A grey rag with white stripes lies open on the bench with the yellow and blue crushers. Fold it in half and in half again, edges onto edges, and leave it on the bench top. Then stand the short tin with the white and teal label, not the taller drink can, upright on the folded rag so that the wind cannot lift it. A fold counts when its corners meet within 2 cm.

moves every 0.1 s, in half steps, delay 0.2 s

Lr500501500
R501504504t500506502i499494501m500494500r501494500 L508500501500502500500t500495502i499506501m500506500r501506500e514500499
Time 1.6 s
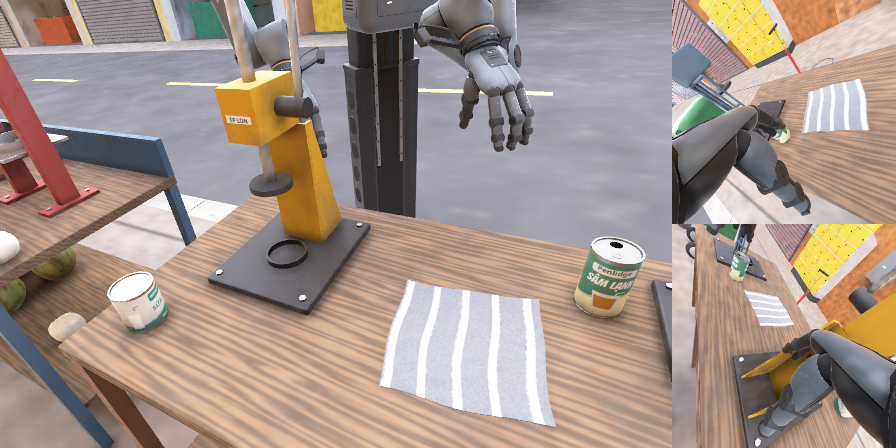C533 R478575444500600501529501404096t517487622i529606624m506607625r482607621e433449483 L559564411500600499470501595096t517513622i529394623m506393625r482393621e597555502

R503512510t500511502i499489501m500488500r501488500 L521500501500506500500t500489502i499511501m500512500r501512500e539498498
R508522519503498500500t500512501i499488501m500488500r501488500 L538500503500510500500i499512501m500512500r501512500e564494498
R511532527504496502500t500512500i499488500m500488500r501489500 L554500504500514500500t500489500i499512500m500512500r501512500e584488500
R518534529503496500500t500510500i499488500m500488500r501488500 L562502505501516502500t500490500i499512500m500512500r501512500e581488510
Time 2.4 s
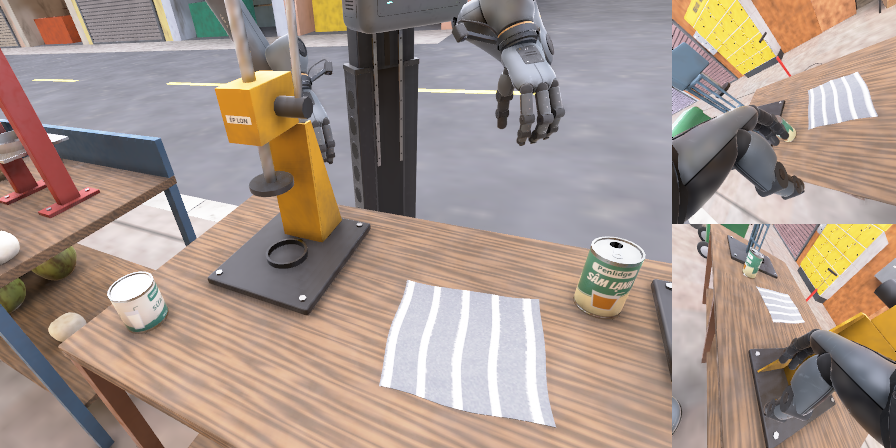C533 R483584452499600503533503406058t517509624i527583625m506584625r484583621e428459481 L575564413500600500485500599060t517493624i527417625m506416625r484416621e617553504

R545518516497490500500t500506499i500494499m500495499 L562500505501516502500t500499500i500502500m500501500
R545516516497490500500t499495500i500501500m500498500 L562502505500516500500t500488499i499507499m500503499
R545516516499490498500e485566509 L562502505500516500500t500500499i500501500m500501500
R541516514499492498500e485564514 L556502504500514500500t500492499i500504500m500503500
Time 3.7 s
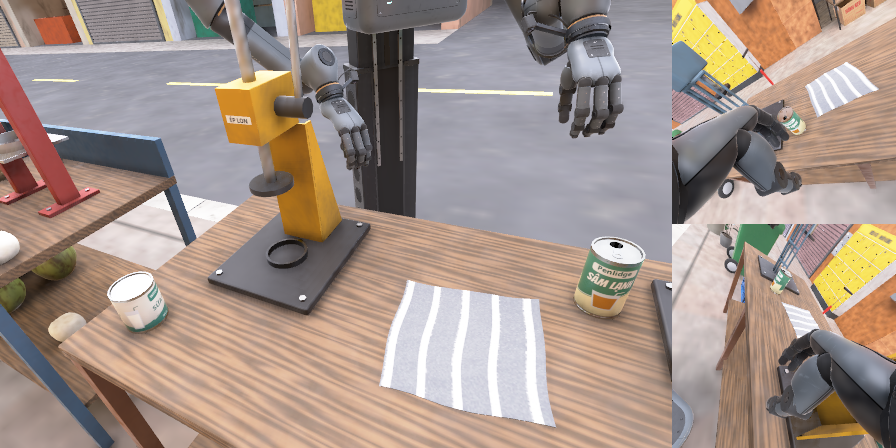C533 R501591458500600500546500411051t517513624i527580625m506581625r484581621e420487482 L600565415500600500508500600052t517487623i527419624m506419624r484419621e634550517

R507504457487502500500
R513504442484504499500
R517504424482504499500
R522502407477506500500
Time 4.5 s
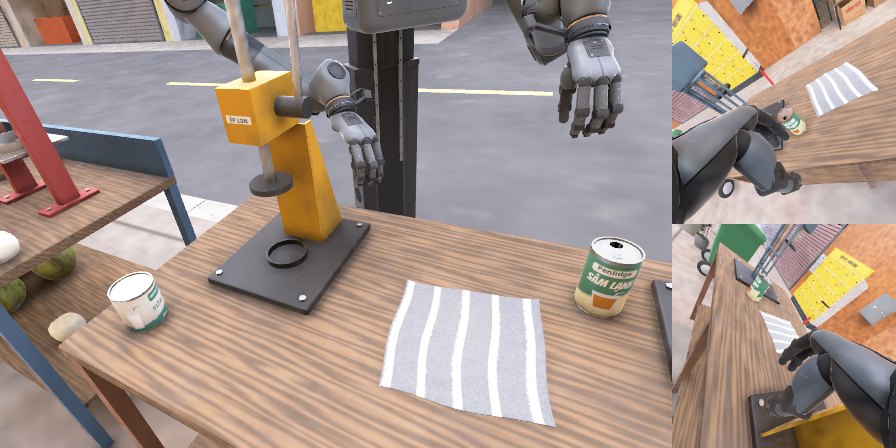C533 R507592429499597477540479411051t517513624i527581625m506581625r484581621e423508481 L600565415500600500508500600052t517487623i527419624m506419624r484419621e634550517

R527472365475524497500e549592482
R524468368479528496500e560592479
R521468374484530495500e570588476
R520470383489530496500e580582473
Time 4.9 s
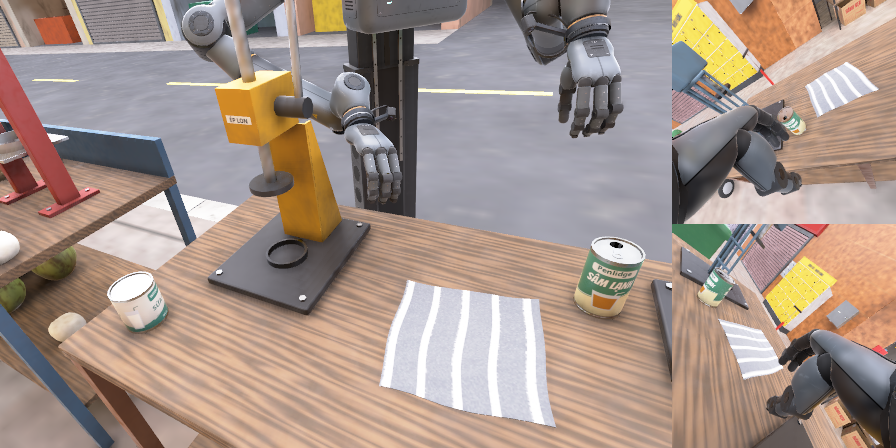C533 R513588404496592461528464411051t517513624i527581625m506581625r484581621e430522478 L600565415500600500508500600052t517487623i527419624m506419624r484419621e634550517

R522474394495530494500e589574471
R524484410503530490500e598566472
R526494426508530491500e602558474
R531502443513526490500e603546476
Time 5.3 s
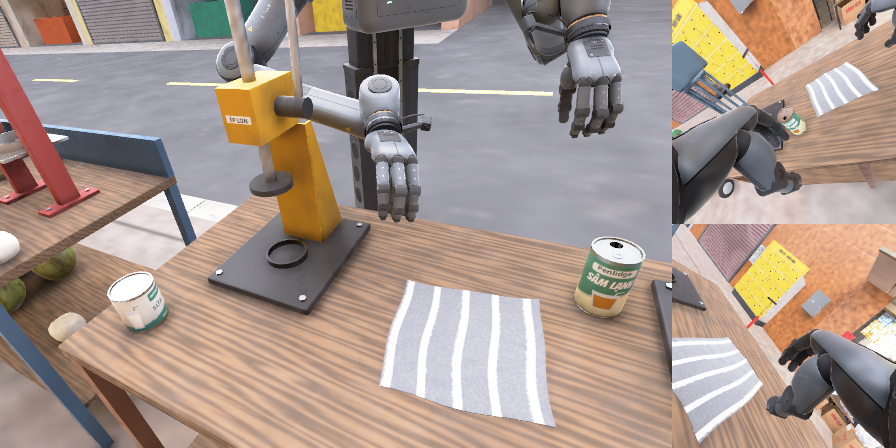C533 R518582378491589456506456410051t517513624i527581625m506581625r484581621e446540472 L600565415500600500508500600052t517487623i527419624m506419624r484419621e634550517

R539510459520522490500e602536479
R545516473523518490500e601526483
R550522486523512490500e594518488
R556526497524508489500e587510491
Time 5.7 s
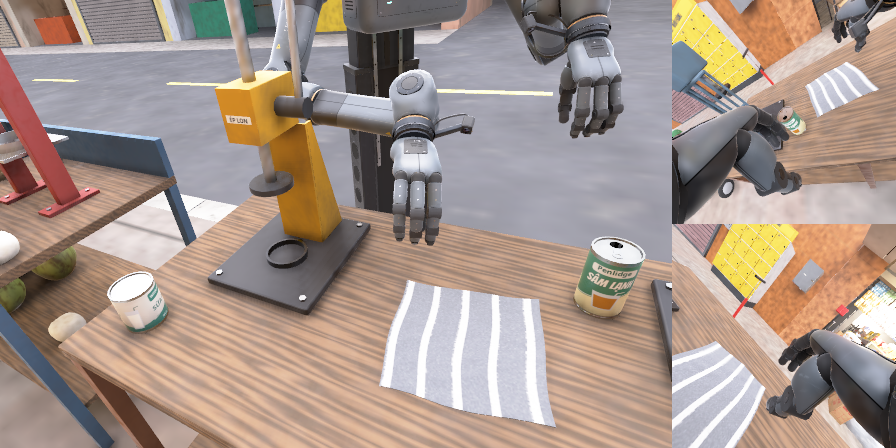C533 R526583364490595470484469406051t517513624i527581625m506581625r484581621e474551466 L600565415500600500508500600052t517487623i527419624m506419624r484419621e634550517

R555524505523506490500e579504494
R554522511521504491500e568500496
R549520515519502492500e556500497
R541514514516500495500e544498498
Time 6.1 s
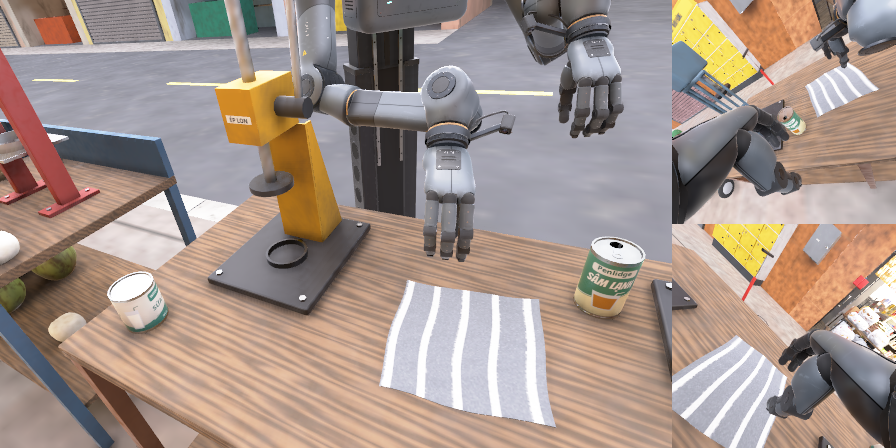C533 R538589365496599488476488404051t517513624i527581625m506581625r484581621e491552464 L600565415500600500508500600052t517487623i527419624m506419624r484419621e634549517

R530512512512498496500e531498501
R518506506506498498500e518498501
hold
hold
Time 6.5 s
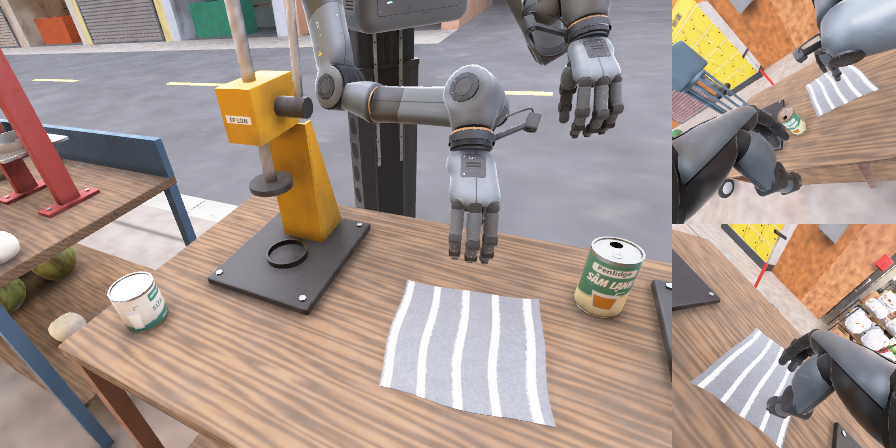C533 R546591368500600499476499403051t517513624i527581625m506581625r484581621e498552464 L600565415500600500508500600052t517487623i527419624m506419624r484419621e634550517

hold
R500506500e500508500 L500506500e503506500
R501522502e500522500 L500522500e503522500
R501538502e500536500 L500538500e501536502
R500550500e500542500 L500550500e498544504
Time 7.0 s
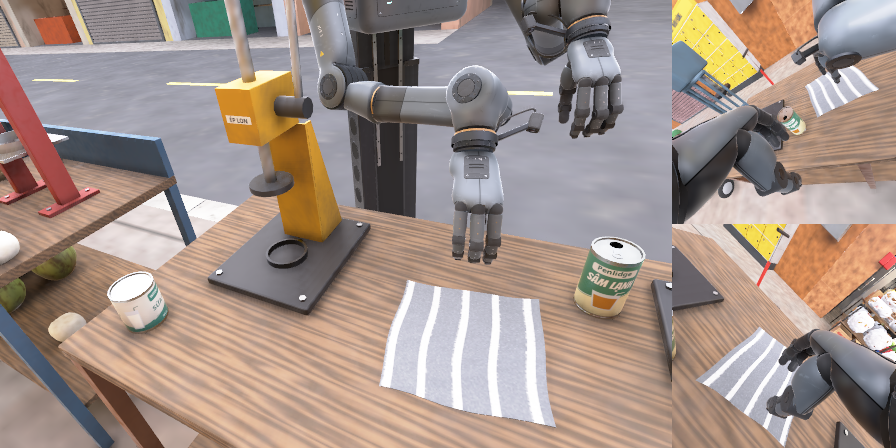C533 R547593368500600500477500403051t517513624i527581625m506581625r484581621e499554464 L600566415500600500508500600052t517487623i527419624m506419624r484419621e634551517

R499552498e500542500 L500552500e498544504
R500546500e500542500 L500546500e500542503
R498540501e500542500 L500538500e500540500
R498532501e502540499 L500532500e500540497
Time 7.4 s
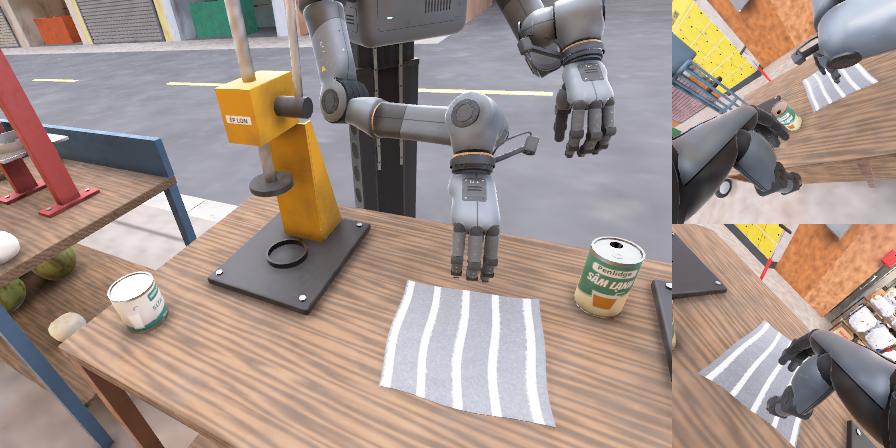C533 R547604368500600500477500403051t517513624i527581625m506581625r484581621e498563464 L600577415500600500508500600052t517487623i527419624m506419624r484419621e634561517

R500518500e500532497 L500518500e502530496
hold
hold
hold
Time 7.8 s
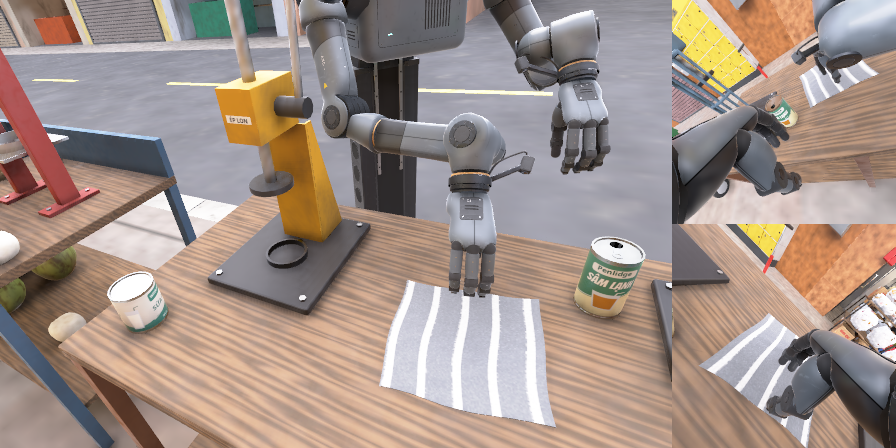C533 R547609368500600500476500403051t517513624i527581625m506581625r484581621e498569464 L600582415500600500508500600052t517487623i527419624m506419624r484419621e634567517

hold
R500506500
R496522495502502499500e491498492
R491540489e482494484
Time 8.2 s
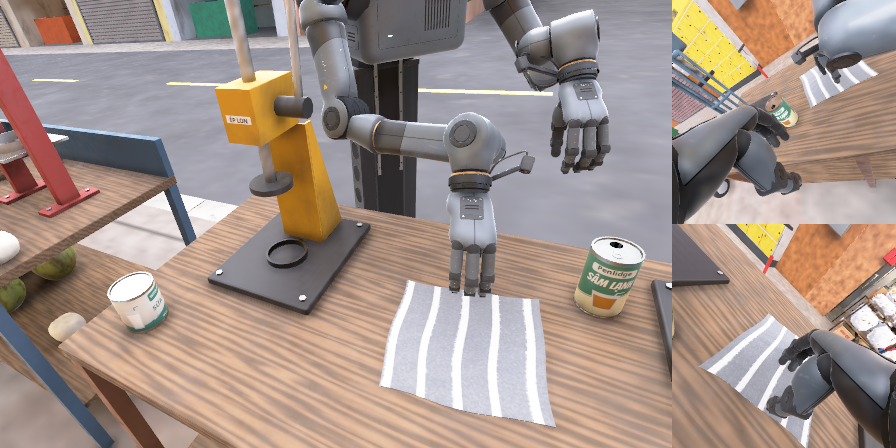C533 R547609368500600500477500403051t517513624i527581625m506581625r484581621e498570464 L600582415500600500508500600052t517487623i527419624m506419624r484419621e634567517

R486548485e480490480
R487546487502502499500e482488481
R492530493e490492487
hold
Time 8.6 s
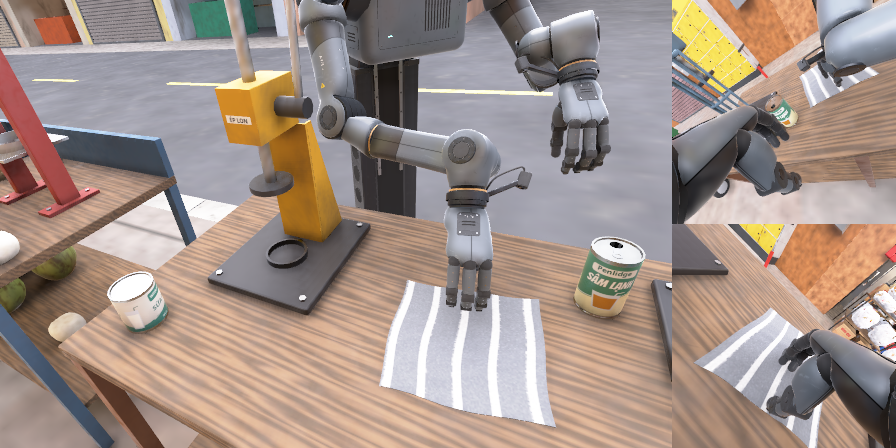C533 R545618366500600501475501403051t517513624i527581625m506581625r484581621e495568461 L600582415500600500508500600052t517487623i527419624m506419624r484419621e634567517

hold
R500498500
hold
R500502500
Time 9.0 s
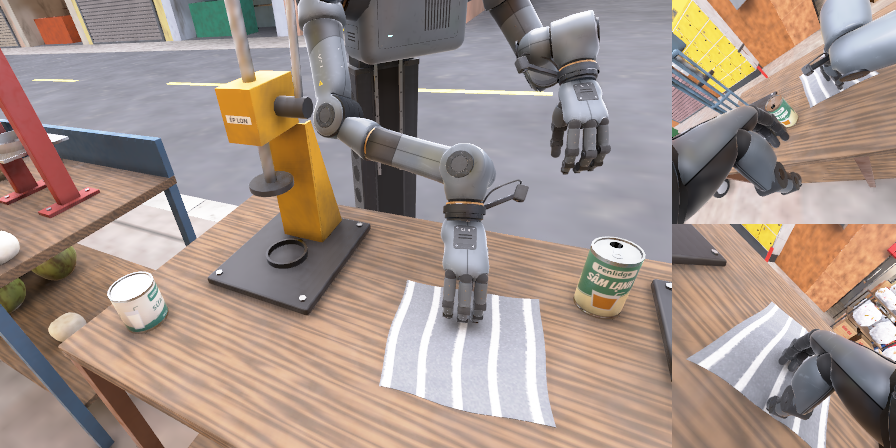C533 R544620365501600501475501403051t517513624i527581625m506581625r484581621e494567460 L600582415500600500508500600052t517487623i527419624m506419624r484419621e634567517

R500504500
R500506500
R500506500
R500506500
R500506500
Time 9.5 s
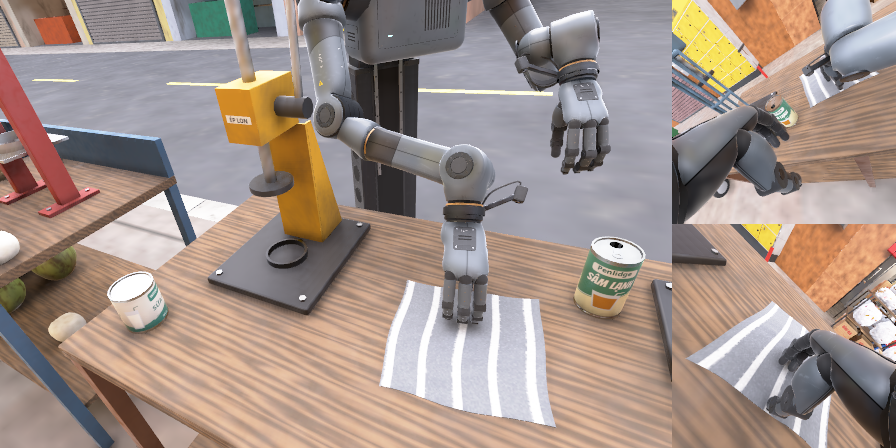C533 R544621365501600501475501403051t517513624i527581625m506581625r484581621e494567460 L600582415500600500508500600052t517487623i527419624m506419624r484419621e634567517

R498506501
R498508501m500501500
hold
hold
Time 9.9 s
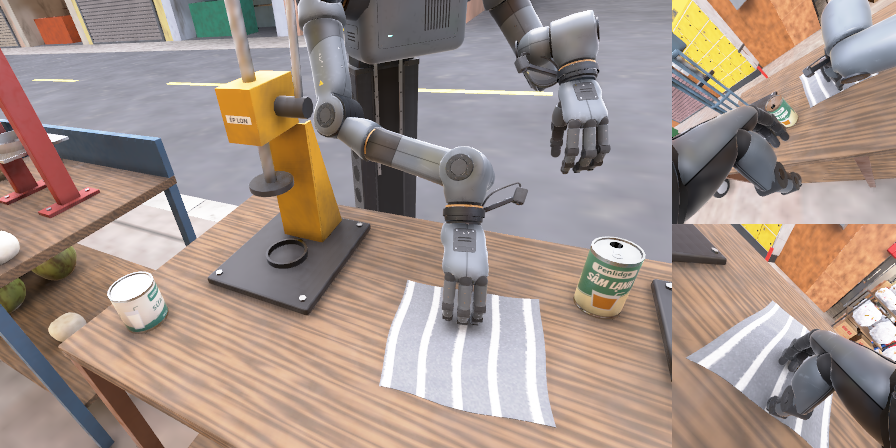C533 R544622365501600501475501403051t517513624i527580625m506581624r484581621e494567460 L600582415500600500508500600052t517487623i527419624m506419624r484419621e634567517

R501506504
R503506513
R506508524t501499500i500501500
R507508535
R509508544501500502500m500500501
R510508545t500498500i500500499
